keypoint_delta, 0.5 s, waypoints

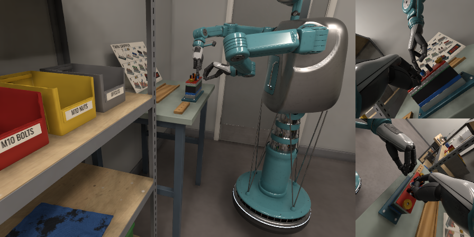R 120 229 1297, 2 100 8, -29 9 -95, 0, tips 32 78 95, 29 110 121, 6 40 64. L 163 244 1207, -68 70 21, 67 71 -21, 0, tips 15 -41 124, 24 -50 125, 6 -50 125. Base. Camera 1210, 1 37 93, 100 -3 0

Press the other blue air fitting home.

R501507502502499507502500508t500500500i499494502m500499501 L499500500t501497499i500501500m500502499 B500500500
